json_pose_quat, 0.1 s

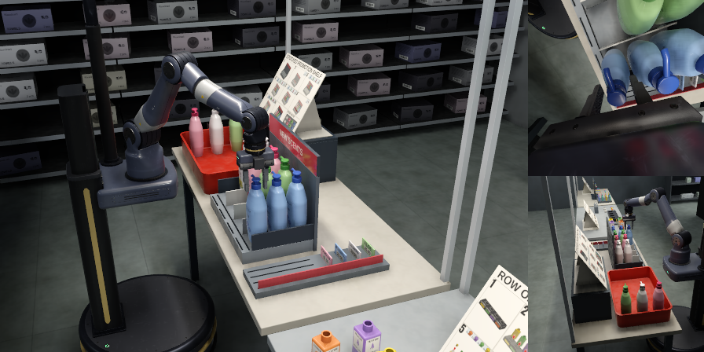R 357 -471 1028, 0 0 -100, 100 -1 0, 50. Base. Camera -111 -1963 1799, 29 86 -43, 95 -32 -1
{"arm": {"position": [0.357, -0.471, 1.028], "rotation": [0.002, 0.712, 0.702, -0.001], "gripper": 0.050}, "base": [0.000, 0.000, 0.000]}

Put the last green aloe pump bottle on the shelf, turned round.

{"arm": {"position": [0.357, -0.472, 1.045]}}
